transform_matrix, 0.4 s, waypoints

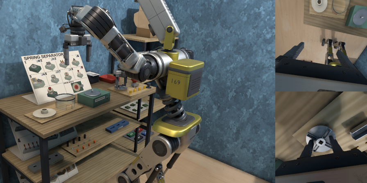R 545 -245 36, 0 0 -100, -39 -92 0, 53. L 320 326 332, 0 0 -100, 0 -100 0, 110. Base. Camera -536 1004 573, 56 -76 -33, -79 -61 8
right matrix: 0.920 -0.392 -0.002 0.545 -0.392 -0.920 0.000 -0.245 -0.002 0.001 -1.000 0.036; gripper: 0.053
left matrix: 1.000 -0.001 0.001 0.320 -0.001 -1.000 0.000 0.326 0.001 0.000 -1.000 0.332; gripper: 0.110
base: 0.000 0.000 0.000

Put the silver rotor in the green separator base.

right matrix: 0.920 -0.392 -0.002 0.545 -0.392 -0.920 0.000 -0.245 -0.002 0.001 -1.000 0.035; gripper: 0.000
left matrix: 1.000 -0.001 0.000 0.321 -0.001 -1.000 -0.001 0.326 0.000 0.001 -1.000 0.332
